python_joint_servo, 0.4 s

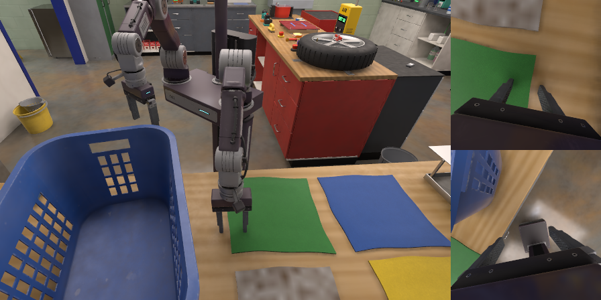R joints -34 30 83 0 67 34, 405 45 1108, 0 0 -100, 0 -100 0, 110. L joints 36 55 82 -7 37 9, 436 480 916, 4 11 -99, 65 -76 -6, 62. Torso joints 737. Camera 779 731 1570, -60 -50 -63, -65 76 1
right.servo_j([-0.594, 0.515, 1.452, 0.000, 1.175, 0.594])
right.gripper.move(0.110)
left.servo_j([0.624, 0.968, 1.432, -0.114, 0.645, 0.165])
left.gripper.move(0.062)
torso.move(0.737)

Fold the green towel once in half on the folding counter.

right.servo_j([-0.596, 0.518, 1.447, -0.001, 1.178, 0.596])
left.servo_j([0.627, 0.977, 1.428, -0.182, 0.647, 0.214])
left.gripper.move(0.029)
